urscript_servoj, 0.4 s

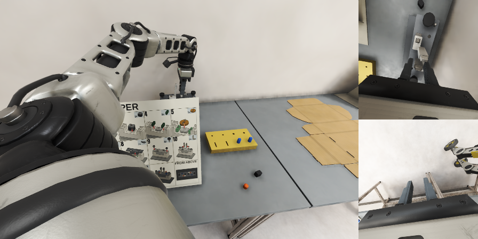R joints 107 67 -100 84 -84 96 -44, 460 -421 232, 0 0 -100, -88 48 0, 28. L joints 103 55 -125 46 -72 82 -44, 485 553 144, -9 5 -99, 52 85 0, 28. Torso joints 471. Base. Head 52 41. Camera 92 66 502, 46 59 -66, 79 -61 0
servoj([1.8593, 1.1642, -1.7488, 1.4721, -1.4652, 1.6705, -0.7663]) # right
rq_move(190) # right
servoj([1.7902, 0.9593, -2.1786, 0.7992, -1.2504, 1.4327, -0.7743]) # left
rq_move(190) # left
set_torso([0.471])
set_base([0.000, 0.000, 0.0000])
set_head([0.9102, 0.7220])

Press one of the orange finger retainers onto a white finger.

servoj([1.8269, 0.9636, -2.1732, 0.8042, -1.2642, 1.4707, -0.7732]) # left
set_base([0.000, 0.000, -0.0002])
set_head([0.9080, 0.7219])
